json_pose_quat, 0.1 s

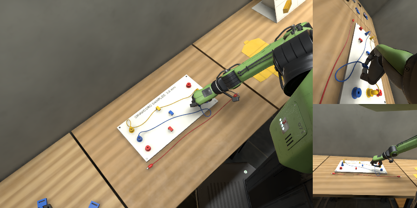R 257 -368 54, 19 -21 -96, 94 33 11, 3, tips 17 34 107, 18 59 108, 6 44 66, -10 42 59. Base. Camera 415 230 1104, 3 -51 -86, -100 4 -6
{"arm": {"position": [0.257, -0.368, 0.054], "rotation": [0.138, 0.576, 0.805, -0.031], "gripper": 0.003, "thumb": [0.017, 0.034, 0.107], "index": [0.018, 0.059, 0.108], "middle": [0.006, 0.044, 0.066], "ring": [-0.010, 0.042, 0.059]}, "base": [0.000, 0.000, 0.000]}

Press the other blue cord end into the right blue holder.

{"arm": {"position": [0.254, -0.369, 0.064], "rotation": [0.115, 0.583, 0.804, 0.016], "gripper": 0.000, "thumb": [0.017, 0.036, 0.106], "index": [0.018, 0.057, 0.107], "middle": [0.006, 0.045, 0.066]}}
